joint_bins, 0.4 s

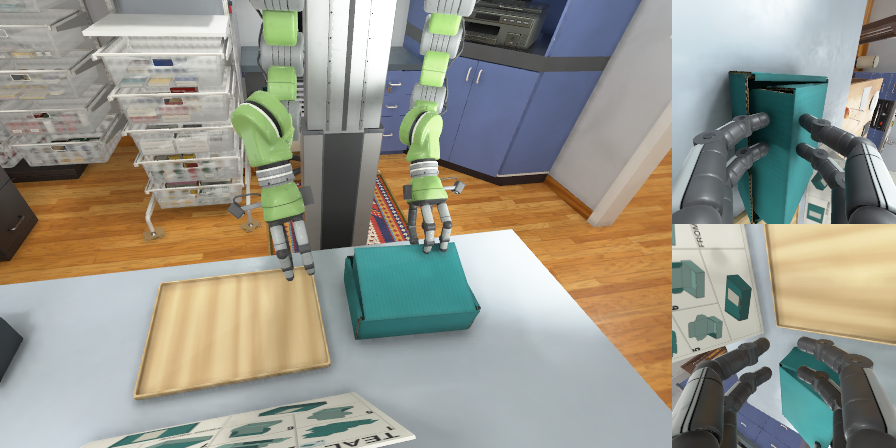R joints 8 -19 51 88 51 -112 -148, 547 -202 1047, 49 18 -85, -87 4 -49, 29, tips 19 -22 146, 18 22 146, -18 22 147, -18 -22 147. L joints -26 -42 53 95 5 -81 -130, 480 85 996, 66 0 -75, 75 0 66, 30, tips 18 23 146, 18 -23 146, -18 -25 146, -18 22 146. Torso joints 831. Base. Camera 955 -227 1500, -74 16 -65, 17 98 5

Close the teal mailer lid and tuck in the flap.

128 127 127 129 127 129 127 57 128 128 128 128 128 128 128 128 128 128 128 128 138 137 148 108 171 77 133 72 128 131 128 128 125 128 128 123 128 128 132 129 128 128 128 128
